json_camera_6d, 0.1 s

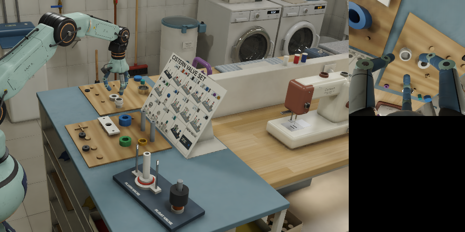R -252 -122 1861, -6 88 48, -43 -45 78, 61, tips 0 -38 146, 33 20 147, -33 19 147. Base. Camera 902, 6 -87 -48
{"arm": {"position": [-0.252, -0.122, 1.861], "rotation": [-0.899, 0.157, -0.408, -0.433, -0.454, 0.779], "gripper": 0.061, "thumb": [0.000, -0.038, 0.146], "index": [0.033, 0.020, 0.147], "middle": [-0.033, 0.019, 0.147]}, "base": [0.000, 0.000, 0.000]}

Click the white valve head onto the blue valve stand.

{"arm": {"position": [-0.251, -0.116, 1.864], "rotation": [-0.900, 0.160, -0.406, -0.432, -0.457, 0.777], "gripper": 0.061, "thumb": [0.000, -0.039, 0.146], "index": [0.033, 0.020, 0.147], "middle": [-0.033, 0.019, 0.147]}, "base": [0.000, 0.000, 0.000]}
